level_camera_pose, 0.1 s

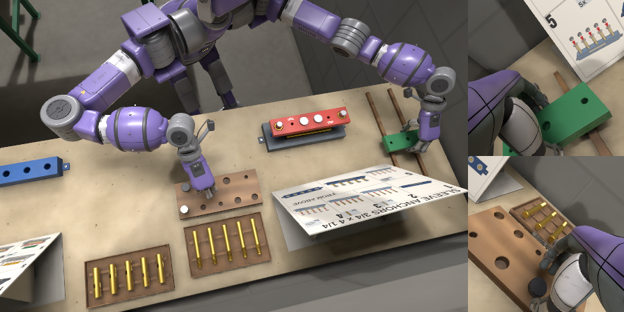R -51 857 193, 0 100 0, 41 0 -91, 43, tips 15 17 124, 24 76 125, 6 76 125, -10 40 66. L 636 873 352, 0 100 0, -20 0 98, 50, tips 16 -14 125, 24 -79 126, 6 -79 126, -10 -43 56. Base. Camera 920, 4 95 31, 100 -4 0
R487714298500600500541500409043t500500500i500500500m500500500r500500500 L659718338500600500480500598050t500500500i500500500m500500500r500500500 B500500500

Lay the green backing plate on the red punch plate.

L658717338500600500480500598035t501472494i499513498m500515496
